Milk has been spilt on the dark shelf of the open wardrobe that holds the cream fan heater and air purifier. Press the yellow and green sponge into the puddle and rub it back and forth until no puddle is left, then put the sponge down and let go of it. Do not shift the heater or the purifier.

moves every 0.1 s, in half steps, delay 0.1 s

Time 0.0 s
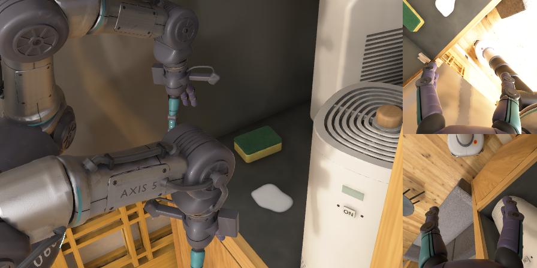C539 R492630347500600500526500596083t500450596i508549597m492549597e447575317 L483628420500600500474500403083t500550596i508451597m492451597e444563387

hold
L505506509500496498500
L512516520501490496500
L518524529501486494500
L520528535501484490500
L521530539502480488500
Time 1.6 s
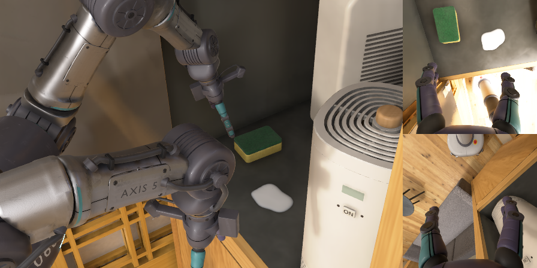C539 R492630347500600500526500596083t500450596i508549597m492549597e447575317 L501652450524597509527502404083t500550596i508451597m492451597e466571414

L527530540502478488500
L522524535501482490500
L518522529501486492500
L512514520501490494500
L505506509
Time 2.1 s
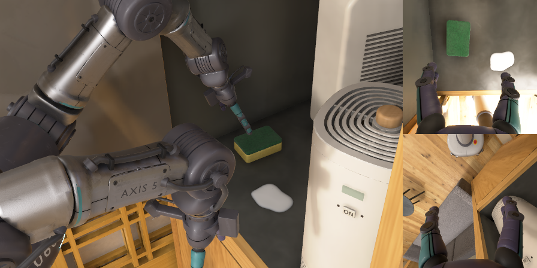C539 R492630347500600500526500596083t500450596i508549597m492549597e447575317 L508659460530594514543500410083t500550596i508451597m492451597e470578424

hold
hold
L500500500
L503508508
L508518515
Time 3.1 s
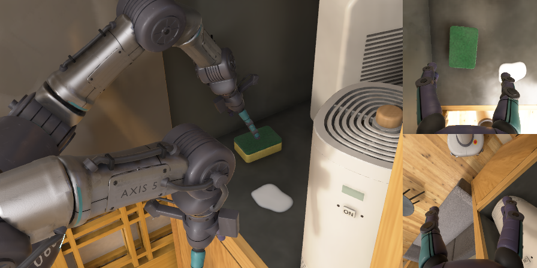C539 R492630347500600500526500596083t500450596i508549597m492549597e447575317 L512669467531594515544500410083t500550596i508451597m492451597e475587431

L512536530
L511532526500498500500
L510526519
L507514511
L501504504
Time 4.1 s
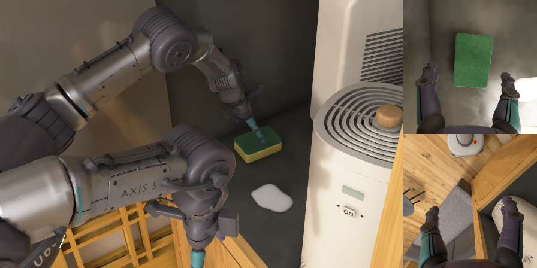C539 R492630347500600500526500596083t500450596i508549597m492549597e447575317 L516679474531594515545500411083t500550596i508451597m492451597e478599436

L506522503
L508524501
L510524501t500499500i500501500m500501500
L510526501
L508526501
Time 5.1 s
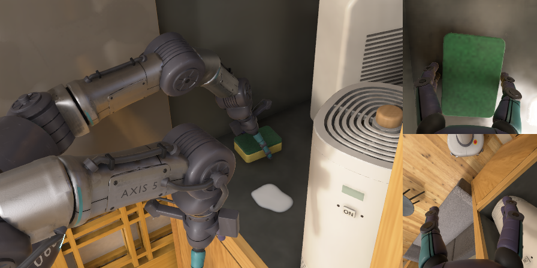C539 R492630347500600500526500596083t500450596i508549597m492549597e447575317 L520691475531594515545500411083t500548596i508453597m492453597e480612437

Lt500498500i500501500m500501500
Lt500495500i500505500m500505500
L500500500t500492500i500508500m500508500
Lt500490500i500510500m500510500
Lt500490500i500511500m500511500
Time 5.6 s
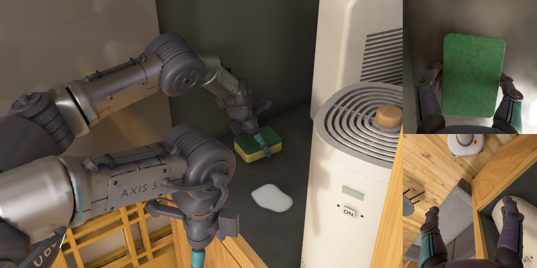C539 R492630347500600500526500596083t500450596i508549597m492549597e447575317 L520691475531594515545500411072t500542596i508459597m492459597e480612437

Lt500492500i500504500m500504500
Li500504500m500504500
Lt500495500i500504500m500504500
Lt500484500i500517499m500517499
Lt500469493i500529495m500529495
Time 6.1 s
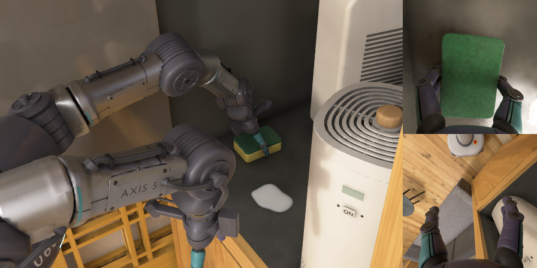C539 R492630347500600500526500596083t500450596i508549597m492549597e447575317 L520691475531594515545500411058t500534596i508465597m492465597e480612437

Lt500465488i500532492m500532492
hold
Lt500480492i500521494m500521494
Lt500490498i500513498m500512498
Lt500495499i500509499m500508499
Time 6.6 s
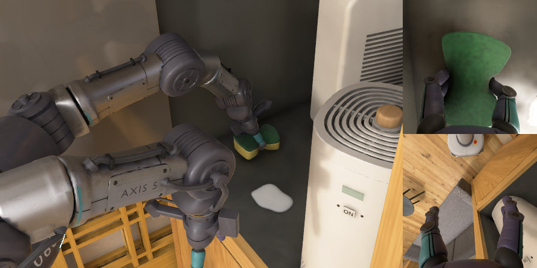C539 R492630347500600500526500596083t500450596i508549597m492549597e447575317 L520691475531594515545500411018t500515593i508485595m492486595e480612437

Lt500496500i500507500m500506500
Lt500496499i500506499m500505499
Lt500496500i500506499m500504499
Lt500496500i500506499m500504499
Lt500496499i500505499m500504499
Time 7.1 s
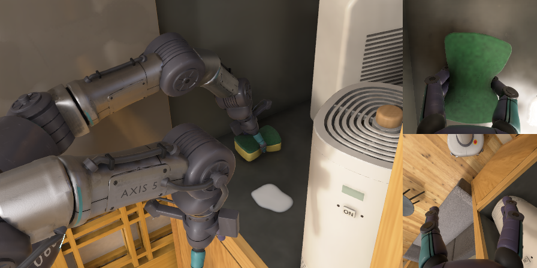C539 R492630347500600500526500596083t500450596i508549597m492549597e447575317 L520691475531594515545500411030t500523596i508482597m492483597e480612437

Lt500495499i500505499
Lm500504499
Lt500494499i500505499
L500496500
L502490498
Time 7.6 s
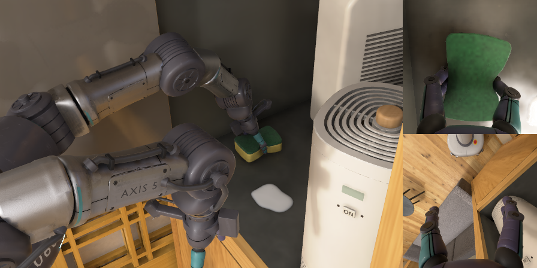C539 R492630347500600500526500596083t500450596i508549597m492549597e447575317 L520691475531594515545500411036t500527596i508480597m492481597e480612437

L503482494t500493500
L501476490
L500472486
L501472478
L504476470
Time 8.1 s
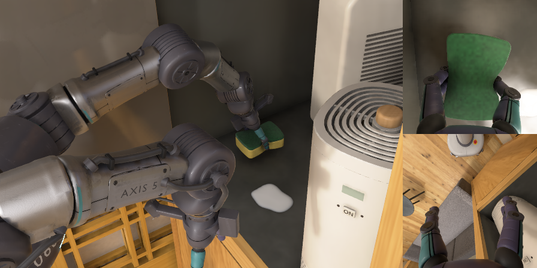C539 R492630347500600500526500596083t500450596i508549597m492549597e447575317 L520685473531594515545500411037t500528596i508479597m492480597e481607436

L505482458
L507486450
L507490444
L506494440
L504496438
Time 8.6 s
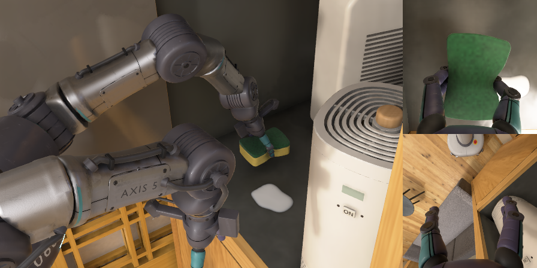C539 R492630347500600500526500596083t500450596i508549597m492549597e447575317 L522681460531594515545500411037t500528596i508479597m492480597e482600429

L504498440m500505499
L505500444
L505504448
L504508452
L503510458
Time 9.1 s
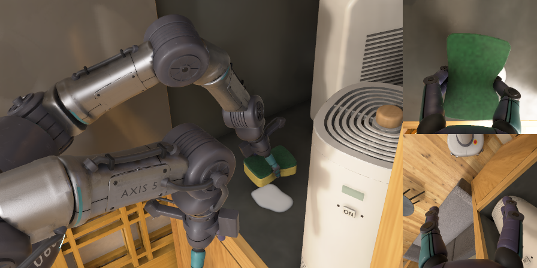C539 R492630347500600500526500596083t500450596i508549597m492549597e447575317 L523681445531594515545500411038t500528596i508479597m492480597e484596420

L500512466
L500516472
L501516478
L500512484
L499504490
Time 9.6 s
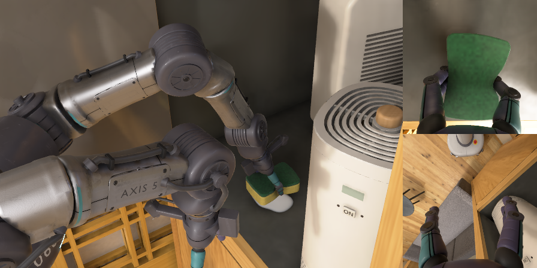C539 R492630347500600500526500596083t500450596i508549597m492549597e447575317 L524685437531594515545500411038t500528596i508479597m492480597e485597415

hold
hold
L500500502
L500506502
L500510502
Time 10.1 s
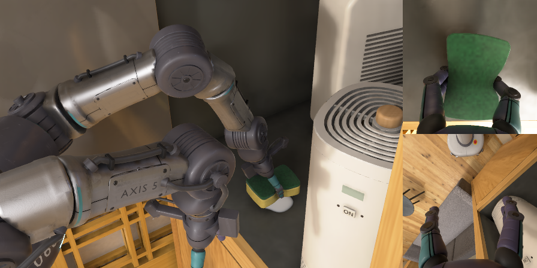C539 R492630347500600500526500596083t500450596i508549597m492549597e447575317 L523686436531594515545500411038t500528596i508479597m492480597e485598415

L500512502
L500514502
L499516504
L497516504
L498514502
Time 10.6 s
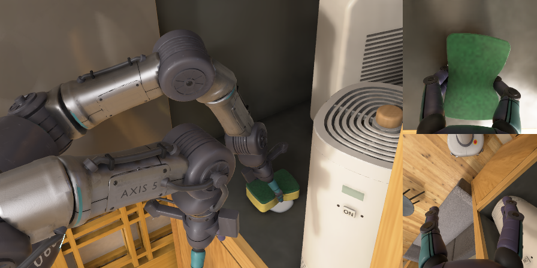C539 R492630347500600500526500596083t500450596i508549597m492549597e447575317 L523690437531594515545500411038t500528596i508479597m492480597e486601417

L498512502
hold
L502504502
L517506510
L532506518
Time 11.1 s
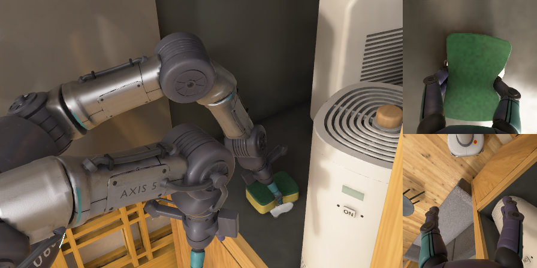C539 R492630347500600500526500596083t500450596i508549597m492549597e447575317 L524691437531594515545500411037t500528596i508479597m492481597e486602418

L532504516
L525504509
L508504499
L491504491
L474504482
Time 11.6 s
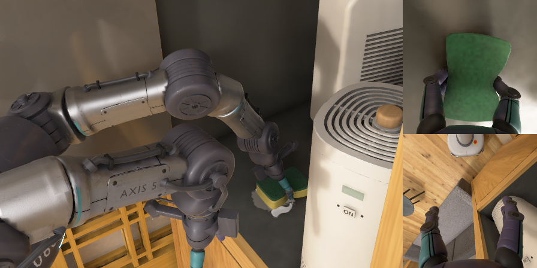C539 R492630347500600500526500596083t500450596i508549597m492549597e447575317 L529691440531594515545500411037t500528596i508479597m492480597e488607414

L463504475
L457504472
L459502472
L471502476
L485502480
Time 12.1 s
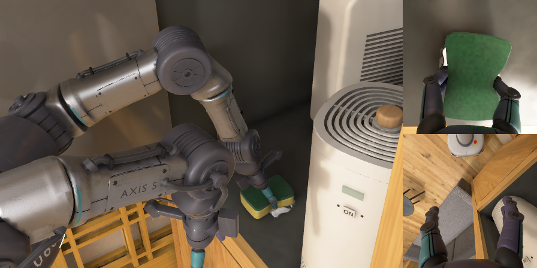C539 R492630347500600500526500596083t500450596i508549597m492549597e447575317 L520691433531594515545500411037t500528596i508479597m492480597e485600421

L499502490
L514504498
L529504508
L540504515500500500500
L548504516e518540438
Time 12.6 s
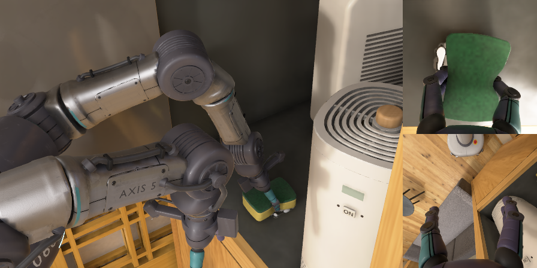C539 R492630347500600500526500596083t500450596i508549597m492549597e447575317 L522691433531594515545500411037t500528596i508479597m492480597e486601418

L549504510
L538502503
L524502501
L508502499
L491502493
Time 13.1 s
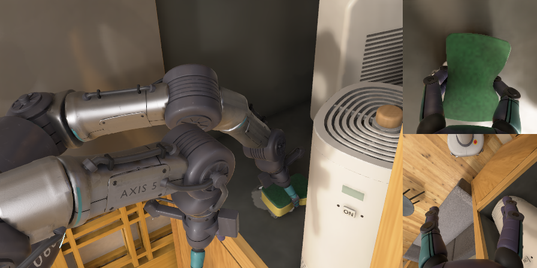C539 R492630347500600500526500596083t500450596i508549597m492549597e447575317 L531691435530594516545500411038t500528596i508479597m492479597e489609406

L476502487
L462502483
L456502480
L456502480
L466502483
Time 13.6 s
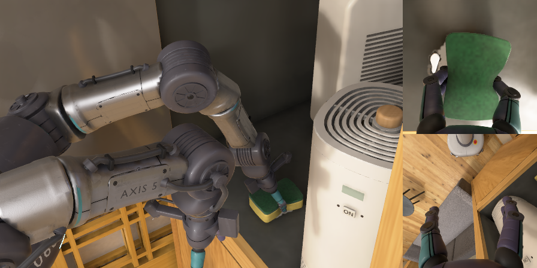C539 R492630347500600500526500596083t500450596i508549597m492549597e447575317 L523691431531594516545500411037t500528596i508479597m492480597e487603412

L481502487
L497502496
L512502504
L526502514
L540502519
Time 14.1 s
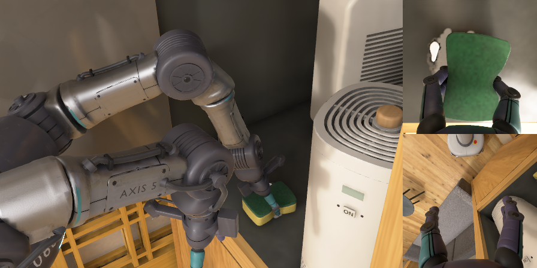C539 R492630347500600500526500596083t500450596i508549597m492549597e447575317 L522691430531594516545500411037t500528596i508479597m492480597e486600417

L543500524e515544435
L539500525
L527500522
L514500516
L499502510
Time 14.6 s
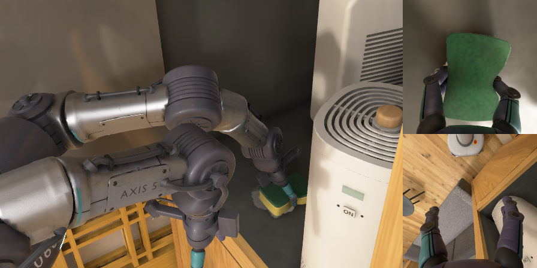C539 R492630347500600500526500596083t500450596i508549597m492549597e447576317 L531691436530594515545500411038t500528596i508479597m492480597e489609405

L484502502
L470502496
L459504493
L451506490
L451506486
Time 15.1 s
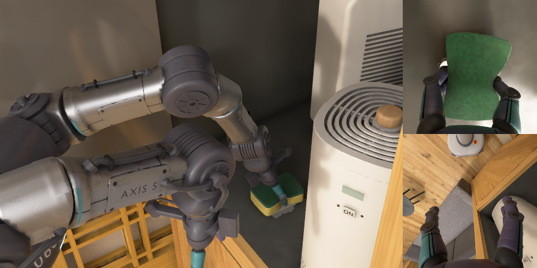C539 R492630347500600500526500596083t500450596i508549597m492549597e447575317 L524691435531594516545500411037t500528596i508479597m492481597e488604411

L463504487
L479502493
L492502503
L504502513
L517504522500500502500
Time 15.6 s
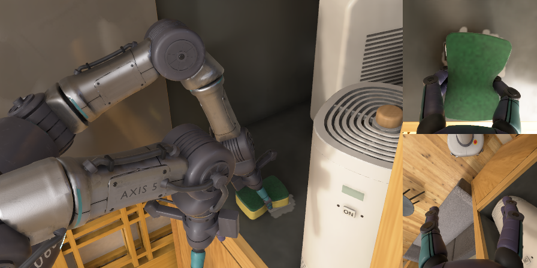C539 R492630347500600500526500596083t500450596i508549597m492549597e447576317 L518691434531594515545500411037t500528596i508479597m492482596e482600429

L530506530e534520414
L542504530500500498500e533538405
L543502526
L534502521
L518504516500502500500
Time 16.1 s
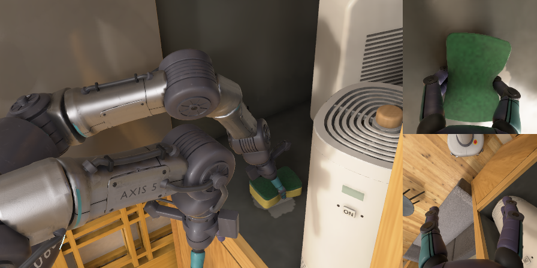C539 R492630347500600500526500596083t500450596i508549597m492549597e447576317 L526691441530594516545500411037t500528596i508479597m492481596e488606412

L501504510
L485502504
L470502498
L455504492
L449504485500498502500e462466606
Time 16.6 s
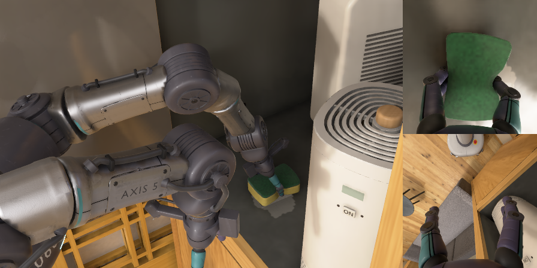C539 R492630347500600500526500596083t500450596i508549597m492549597e447575317 L523691442531594516544500410037t500528596i508479597m492481597e487605415

L456502482498500502500
L469502488
L478502495
L492502501
L507502507
